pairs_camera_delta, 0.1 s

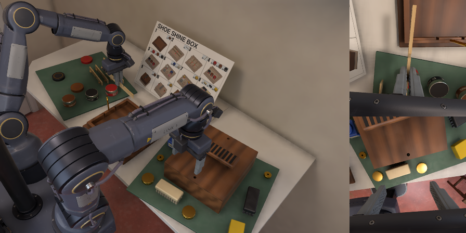R 34 123 869, -6 70 71, 68 55 -49, 80. L -236 -146 1286, -6 70 71, -76 44 -48, 4. Base. Camera 1825, 5 -70 -71

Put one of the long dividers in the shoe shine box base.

R: position x=+0 y=+0 z=+0 | L: position x=+23 y=+37 z=-34 rotation rx=-0.3 ry=-1.2 rz=-1.6 grip=-4 | base forward=+0 left=+0 turn_left=+0.0
